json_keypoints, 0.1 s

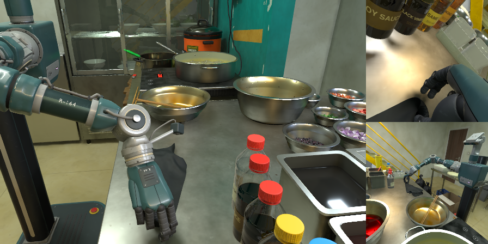R 472 -575 821, 0 0 -100, 35 -94 0, 36, tips 15 22 124, 24 73 126, 6 73 125, -10 40 65, -21 39 56. Camera 474 -988 1253, 10 90 -43, 99 -12 0
{"arm": {"points": [471.6, -575.0, 940.8, 462.5, -548.3, 820.8, 481.9, -600.9, 820.7], "thumb": [15.1, 21.6, 124.0], "index": [24.3, 72.8, 125.9], "middle": [6.3, 72.8, 125.3], "ring": [-9.6, 39.9, 64.6], "little": [-21.4, 39.3, 56.3]}}

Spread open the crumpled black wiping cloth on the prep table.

{"arm": {"points": [471.6, -575.0, 940.9, 460.8, -543.6, 820.9, 483.6, -605.4, 820.8], "thumb": [15.1, 16.6, 125.0], "index": [23.3, 76.8, 125.9], "middle": [6.3, 77.7, 125.0], "ring": [-9.7, 40.0, 65.8], "little": [-21.4, 39.3, 58.3]}}
